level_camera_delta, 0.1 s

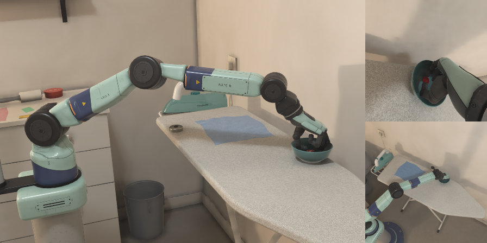R 362 521 1197, 0 100 0, 99 0 -16, 9, tips 18 30 107, 18 62 108, 7 45 65, -10 43 57, -21 41 52. Camera 1418, -2 32 95, 100 5 0

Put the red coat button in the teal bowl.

R500500500500500500501t500498500i500502500m500500500r500500500l500499501
